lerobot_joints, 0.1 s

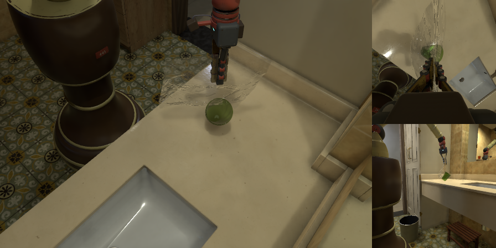R joints -6 23 32 72 -10 47 -38, 721 40 991, 14 -11 -98, 75 -64 17, 1. Torso joints 244. Camera 1045 -508 1623, -37 46 -81, 75 66 3
{"j1.pos": -6.0, "j2.pos": 22.6, "j3.pos": 31.5, "j4.pos": 72.1, "j5.pos": -9.6, "j6.pos": 46.6, "j7.pos": -37.6, "grip.pos": 1, "t1.pos": 244.4}

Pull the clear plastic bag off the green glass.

{"j1.pos": -6.7, "j2.pos": 21.4, "j3.pos": 32.6, "j4.pos": 73.7, "j5.pos": -9.4, "j6.pos": 45.0, "j7.pos": -37.0, "grip.pos": 0, "t1.pos": 244.4}
